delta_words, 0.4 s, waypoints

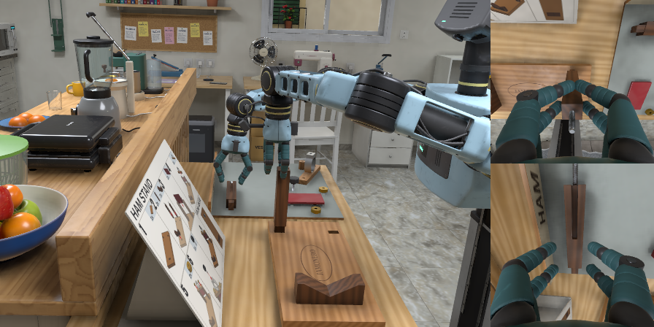R -26 489 1318, -9 99 -9, 100 9 2, 42, tips 19 -29 131, 19 29 131, -19 29 131, -19 -29 131. L 85 378 1076, 1 100 0, -2 0 100, 0, tips 19 10 127, 19 -4 125, -19 -20 131, -19 20 131. Base. Camera 573, 1 32 95, 100 -3 0

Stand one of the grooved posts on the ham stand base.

R right 0 close 1t500500500i500500500m500500500r500500500 L down 7 away 1t500499500i500501499m500520492r500480492 B500500500
